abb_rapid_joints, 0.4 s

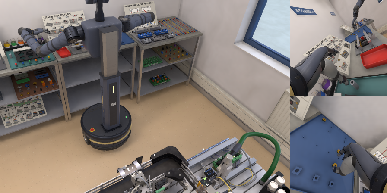R joints 88 79 -107 115 -130 48 -123, 501 -369 91, 0 0 -100, 100 -5 0, 24, tips 15 20 124, 15 74 126, 6 44 74, -10 40 66, -21 39 60. L joints 39 40 -6 63 102 -91 -76, 581 328 143, 15 -48 -86, -25 83 -50, 96, tips 15 12 123, 21 -106 124, 4 -106 125, -13 -107 122, -28 -104 102. Torso joints 729. Base. Camera -1597 701 1247, 61 -45 -65, -53 -84 8
T_ROB_R: MoveAbsJ [87.8,79.0,-107.0,115.5,-130.4,47.8,-123.1], vmax, fine, tool0;
T_ROB_R: g_MoveTo 24.4;
T_ROB_R: Set_thumb [14.7,19.5,124.4];
T_ROB_R: Set_index [15.1,74.3,125.6];
T_ROB_R: Set_middle [6.2,43.6,74.1];
T_ROB_R: Set_ring [-9.6,40.0,66.1];
T_ROB_R: Set_little [-21.2,39.2,59.5];
T_ROB_L: MoveAbsJ [38.6,39.5,-5.9,63.2,102.0,-91.4,-75.9], vmax, fine, tool0;
T_ROB_L: g_MoveTo 96.0;
T_ROB_L: Set_thumb [15.0,12.0,123.1];
T_ROB_L: Set_index [21.1,-105.7,124.2];
T_ROB_L: Set_middle [4.0,-106.2,125.3];
T_ROB_L: Set_ring [-12.5,-106.9,121.5];
T_ROB_L: Set_little [-28.1,-104.4,102.2];
Set_torso [729.1];
Set_base [0.0,0.0,0.0];

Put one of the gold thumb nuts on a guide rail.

T_ROB_R: MoveAbsJ [83.9,78.9,-110.2,109.4,-133.8,39.5,-123.1], vmax, fine, tool0;
T_ROB_R: g_MoveTo 24.5;
T_ROB_R: Set_thumb [14.7,18.9,124.8];
T_ROB_R: Set_index [14.5,74.8,125.8];
T_ROB_R: Set_middle [6.2,43.6,74.2];
T_ROB_R: Set_ring [-9.7,40.0,65.3];
T_ROB_R: Set_little [-20.9,39.1,59.0];
T_ROB_L: MoveAbsJ [38.4,39.4,-5.9,63.0,102.0,-91.3,-76.2], vmax, fine, tool0;
Set_torso [731.7];
